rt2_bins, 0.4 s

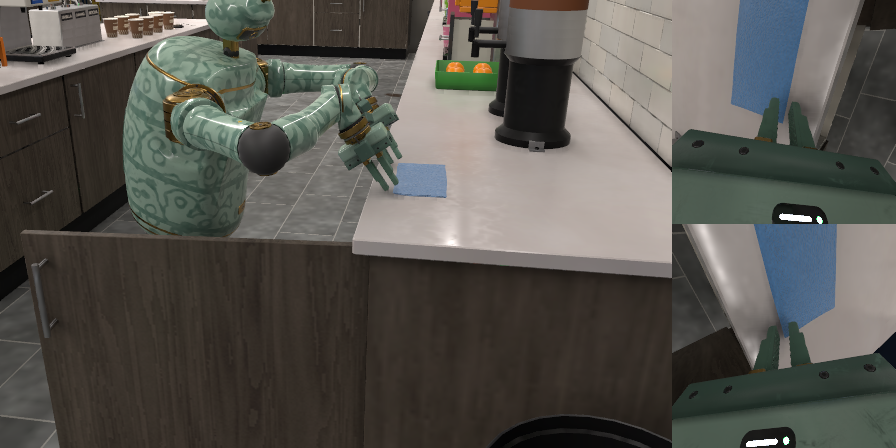R 560 -183 895, 57 2 -82, 82 3 57, 14. L 554 11 895, 56 -27 -78, -82 0 -58, 14. Camera 659 -1584 1366, -14 91 -38, 99 16 1

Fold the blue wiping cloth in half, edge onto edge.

0 117 128 153 126 176 128 222 118 128 153 126 175 128 222
